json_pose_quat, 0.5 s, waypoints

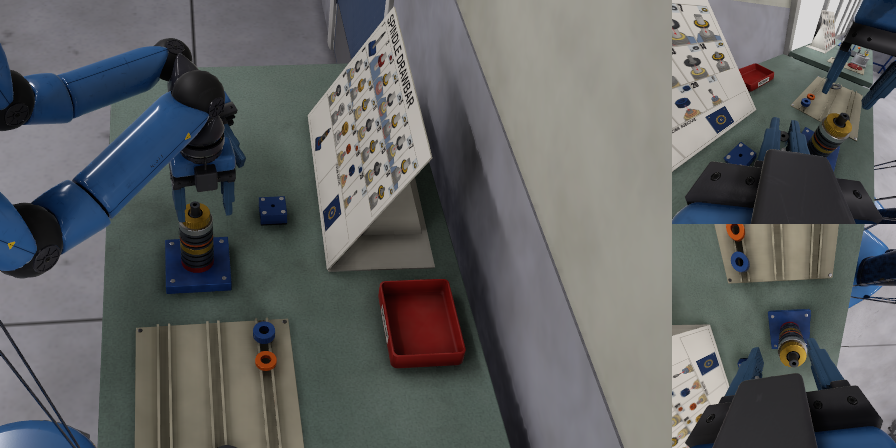R 465 127 1041, 1 0 -100, -99 -14 -1, 64. L 518 259 1019, 43 -83 -34, -89 -46 0, 14. Base. Camera 451 -1014 2175, 14 69 -71, 99 -13 6
{"right": {"position": [0.465, 0.127, 1.041], "rotation": [0.000, -0.754, 0.657, -0.004], "gripper": 0.064}, "left": {"position": [0.518, 0.259, 1.019], "rotation": [0.298, 0.699, -0.425, 0.491], "gripper": 0.014}, "base": [0.000, 0.000, 0.000]}

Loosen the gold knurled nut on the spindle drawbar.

{"right": {"position": [0.454, 0.153, 1.038], "rotation": [-0.002, -0.573, 0.819, -0.001]}, "left": {"gripper": 0.000}}
